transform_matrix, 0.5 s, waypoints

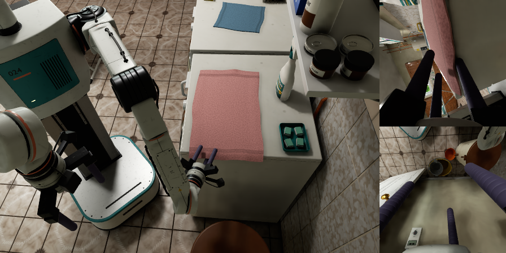R 591 -97 1211, 0 0 -100, 0 100 0, 116. L 555 337 866, -48 83 -30, 22 -22 -95, 52. Camera 951 -16 1789, -48 33 -81, 64 77 -5
right matrix: -1.000 0.000 -0.003 0.591 0.000 1.000 -0.001 -0.097 0.003 -0.001 -1.000 1.211; gripper: 0.116
left matrix: 0.851 0.222 -0.475 0.555 0.518 -0.218 0.827 0.337 0.080 -0.951 -0.300 0.866; gripper: 0.052

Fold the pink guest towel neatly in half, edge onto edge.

right matrix: -1.000 0.000 -0.001 0.591 0.000 1.000 -0.001 -0.097 0.001 -0.001 -1.000 1.212
left matrix: 0.852 0.220 -0.476 0.557 0.518 -0.217 0.827 0.335 0.078 -0.951 -0.299 0.871; gripper: 0.032
